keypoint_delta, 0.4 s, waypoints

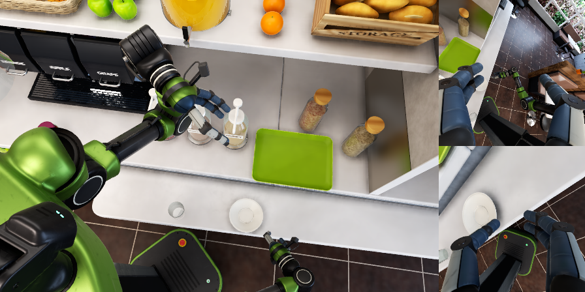R 217 1316 136, -1 84 54, 76 36 -54, 40, tips 0 -29 146, 12 28 147, -12 28 147. L 3 631 315, 74 59 -31, 2 -48 -87, 96, tips 0 57 146, 12 -56 147, -12 -56 147. Camera 1402, -1 92 38, 100 1 0

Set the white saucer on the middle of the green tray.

R488509524467490493420492513t500516496i500488497m500488497 L577603469524433504521483479t500501500i500499500m500499500
